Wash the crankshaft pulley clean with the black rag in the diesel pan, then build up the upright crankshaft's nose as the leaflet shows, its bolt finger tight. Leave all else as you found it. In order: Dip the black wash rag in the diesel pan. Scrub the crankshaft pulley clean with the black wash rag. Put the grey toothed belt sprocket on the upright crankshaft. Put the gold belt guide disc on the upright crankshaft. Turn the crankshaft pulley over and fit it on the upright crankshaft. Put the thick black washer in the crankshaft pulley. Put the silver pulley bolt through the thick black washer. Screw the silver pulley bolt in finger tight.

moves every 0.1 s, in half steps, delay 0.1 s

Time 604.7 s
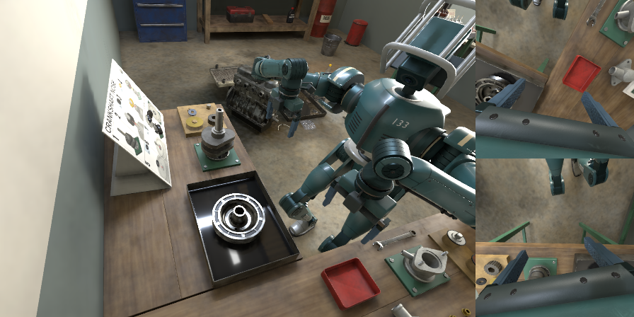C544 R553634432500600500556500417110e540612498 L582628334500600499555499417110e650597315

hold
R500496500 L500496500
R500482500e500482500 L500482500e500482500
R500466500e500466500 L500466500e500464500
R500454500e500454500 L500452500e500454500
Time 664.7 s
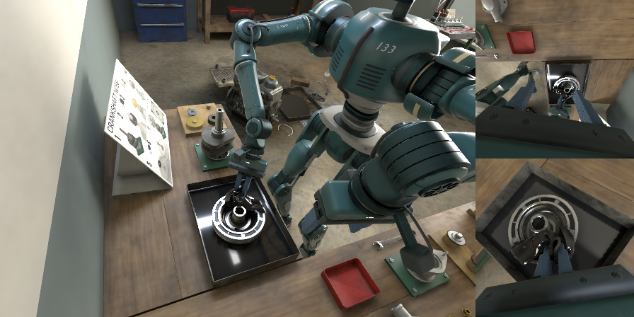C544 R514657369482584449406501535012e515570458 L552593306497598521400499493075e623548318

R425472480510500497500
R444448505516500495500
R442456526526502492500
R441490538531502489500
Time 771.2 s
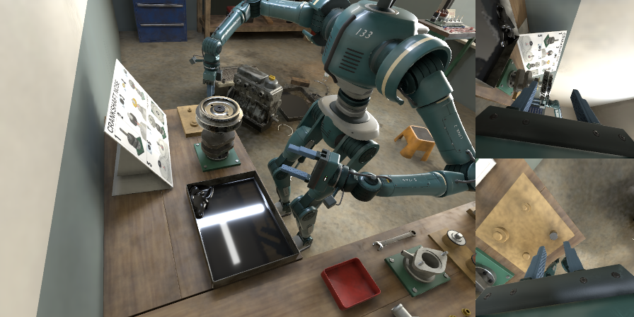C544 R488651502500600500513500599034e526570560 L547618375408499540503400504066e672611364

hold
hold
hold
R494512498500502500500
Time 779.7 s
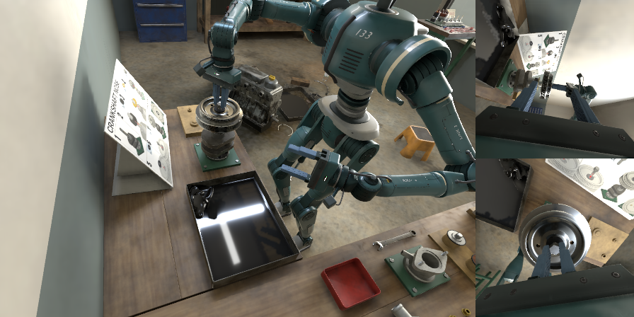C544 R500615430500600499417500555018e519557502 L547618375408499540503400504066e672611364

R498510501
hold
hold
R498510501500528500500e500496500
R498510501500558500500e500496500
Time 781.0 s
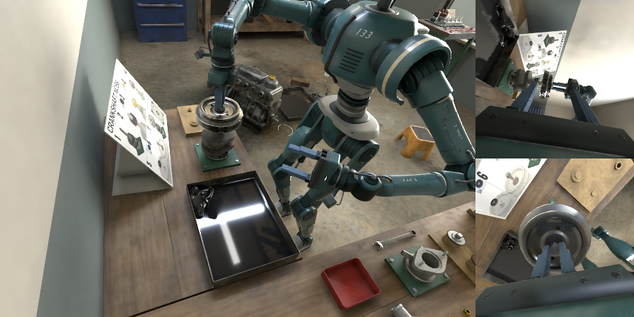C544 R499615429500600500552500585018e520553502 L547618375408499540503400504066e672611364

R498510499500618500500e501496498
R498510499502618501500e503494497
R498510499501616498500e502492499
R498510499501618498500e503490497
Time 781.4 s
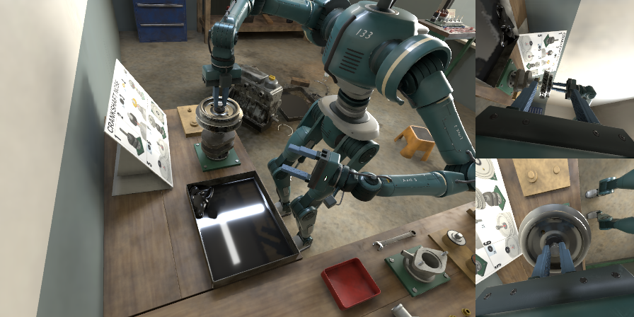C544 R499615429500600500599500516018e520551501 L547618375408499540503400504066e672611364

R498510499500618500500e502492494
R498510499502616501500e503492495
R498508499502618499500e503492495
R496508499500616500500e503490495
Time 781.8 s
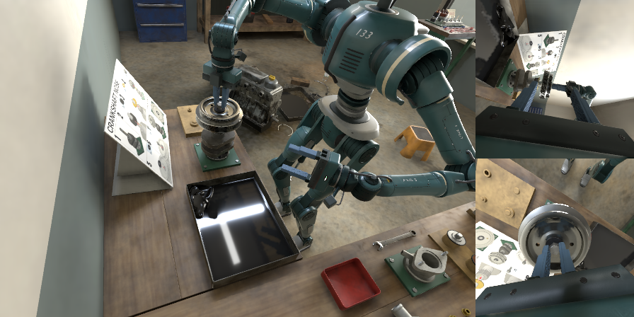C544 R499615430501600500577500436018e521548501 L547618375408499540503400504066e672611364

R496508499500618500500e505488497
R496508499500618500500e504490493
R496508499500616500500e505488497
R498508499500616500500e504488491
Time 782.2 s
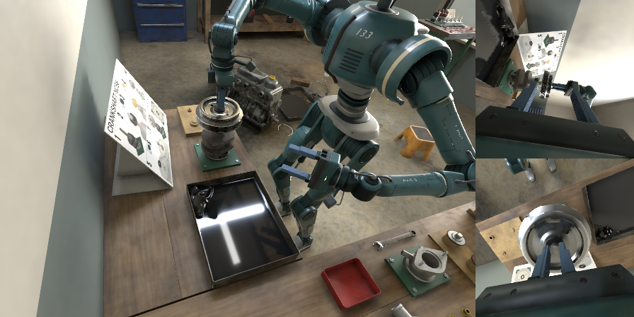C544 R499615430501600500502500400018e522545500 L547618375408499540503400504066e672611364

R498508499502618501500e506488491
R498508501500618500500e506484491
R498508501501618498500e507486489
R498508501501614498500e506488491
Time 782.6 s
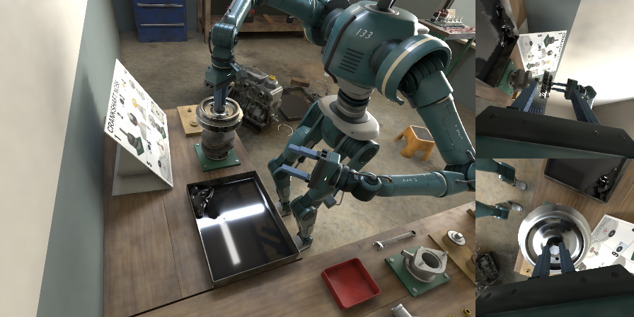C544 R499615430501600499426500433018e524542498 L547618375408499540503400504066e672611364

R498506501502596501500e506490491
R498508501502574501515
R498508501500542500512
hold
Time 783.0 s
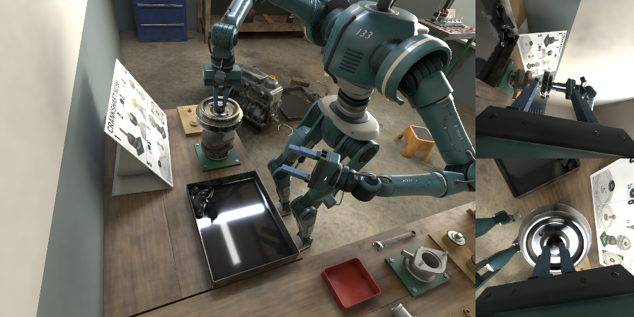C544 R500615430500600499401500490022e525540497 L547618375408499540503400504066e672611364

R500500500
R502498501502496501500
R501498498500474500500
R499500498500446500500
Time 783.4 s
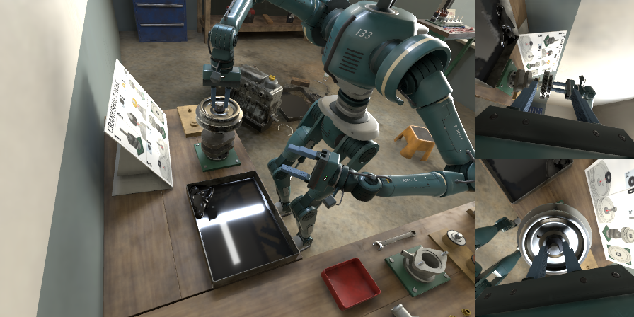C544 R500616430500600499401500489030e525541497 L547618375408499540503400504066e672611364

R498502501500416500500e495510505
R499502502500394500500
R502500501500386500500
R500500500500384500500e494514507
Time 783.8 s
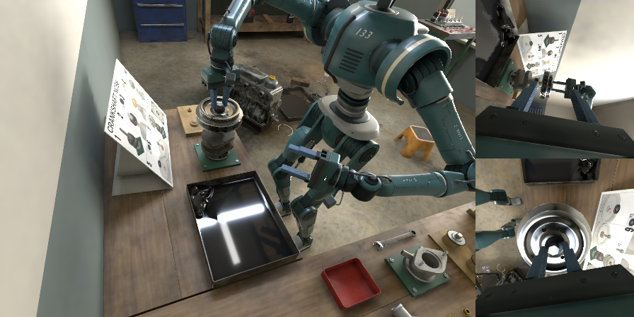C544 R499616430501600500428500431030e523544499 L547618375408499540503400504066e672611364

R500500500500384500500
R500500500500384500500
R500500500500384500500e495516505
R500500500498384499500
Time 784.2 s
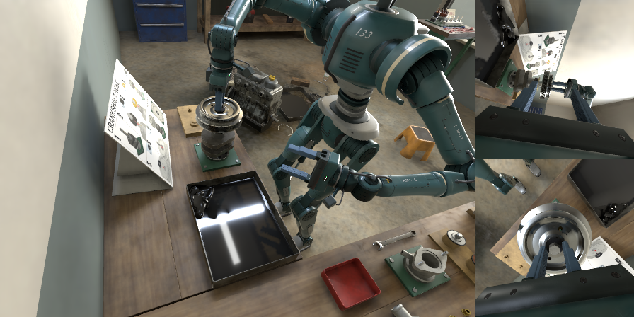C544 R499616430501600500506500400030e522547500 L547618375408499540503400504066e672611364

R500500500498384499500e496510501
R500502500500382500500
R501500498499384502500
R500500500500382500500e498510501
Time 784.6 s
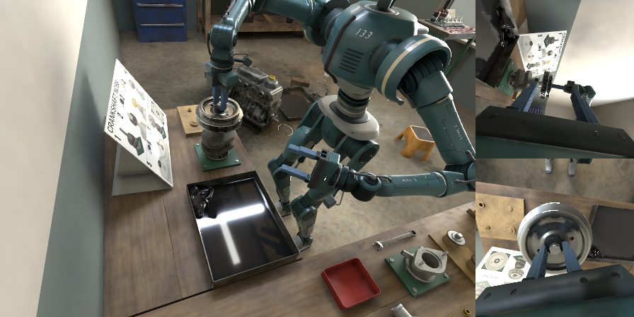C544 R498616429501600500580500440030e521550501 L547618375408499540503400504066e672611364

R500500500500384500500
R500500500500384500500
R500502500500384500500e498512501
R500502500500382500500
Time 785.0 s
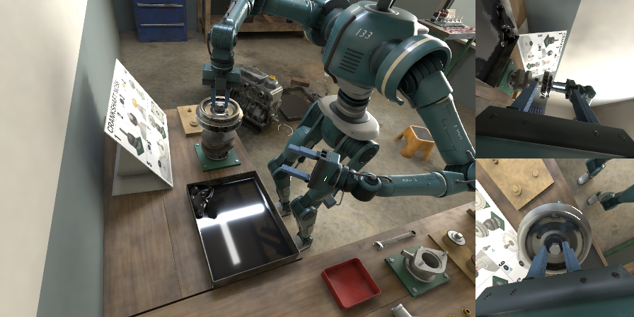C544 R499616429501600500598499520030e520552501 L547618375408499540503400504066e672611364

R500500500499382502500e498508501
R500500500498384501500
R500500500498384499500e498506506
R499500502500384500500
